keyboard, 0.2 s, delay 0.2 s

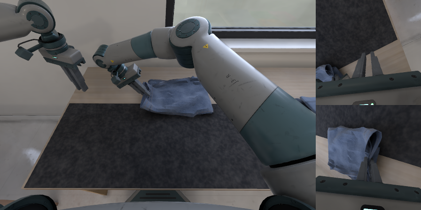R -57 498 463, 58 82 0, -82 58 0, 7. L -316 384 397, 0 100 0, -94 0 35, 16. Base. Head 0 52. Camera 555, 0 79 62, 100 0 0

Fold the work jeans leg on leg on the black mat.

R> a1 f2 x1
